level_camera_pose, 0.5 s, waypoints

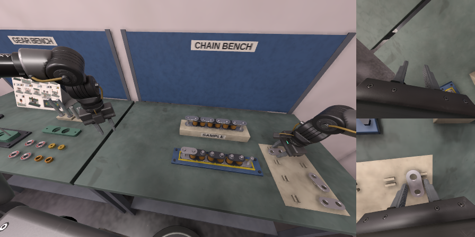R 523 540 359, 1 98 22, 1 -22 98, 43. L -318 391 370, 0 100 0, 86 0 52, 39. Base. Camera 562, 0 66 75, 100 0 0
R631635340501598522501478598043 L420598343500600500586500552039 B500500500

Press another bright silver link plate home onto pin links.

R631635340501598522501478598004
